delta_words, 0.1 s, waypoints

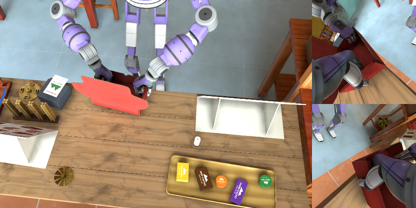R -305 1341 853, -32 87 -38, 92 39 11, 0, tips 21 34 123, 17 52 123, 7 45 63, -10 43 55. L -80 1314 785, 9 95 -31, 95 -17 -24, 12, tips 15 -27 123, 15 -65 125, 6 -44 70, -10 -40 63. Base. Camera 2142, -1 88 48, 100 2 0

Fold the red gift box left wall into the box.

R left 2 down 9 away 2 tipaway 1t498533484i506471482m500500500r500500500 L right 1 down 8 near 2 tipnear 3 cw 7 tipright 11 close 5t500499500i501508499m500500502r500500500 B500500500
